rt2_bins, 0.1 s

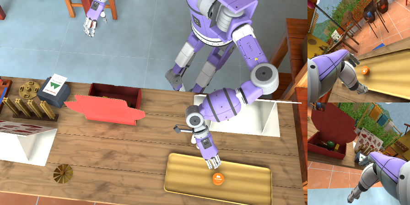R 431 -294 1006, 9 3 -100, 94 33 9, 96, tips 15 -12 123, 21 104 125, 4 106 125, -12 106 121. L 441 518 918, -16 10 -98, -26 -96 -6, 75, tips 15 -2 124, 21 -92 125, 3 -92 126, -13 -92 122. Base. Camera 855 716 2142, -29 -39 -88, -78 62 -2

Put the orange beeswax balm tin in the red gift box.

0 128 128 128 128 128 128 0 128 128 128 128 128 128 128 128 128 128 128 128 123 147 118 123 120 131 55 128 128 128 128 128 128 128 128 128 128 128 128 128 128 128
